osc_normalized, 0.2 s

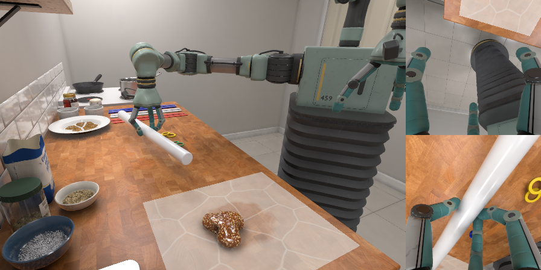R 359 -605 77, 0 0 -100, -86 51 0, 25, tips 0 -32 147, 5 13 140, -6 13 140. L 445 11 244, 0 0 -100, 0 -100 0, 142, tips 0 82 147, 71 -41 147, -71 -41 147. Camera 986 -176 361, -87 -32 -37, -35 94 2

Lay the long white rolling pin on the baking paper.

[0.000, 0.001, -0.006, 0.000, 0.000, 0.000, 0.86, 0.000, 0.000, 0.000, 0.000, 0.000, 0.000, 0.000, 0.000, 0.000, 0.000, 0.000, 0.000, 0.000, 0.000, 0.000, -1.00, 0.000, 0.000, 0.000, 0.000, 0.000, 0.000, 0.000, 0.000, 0.000]
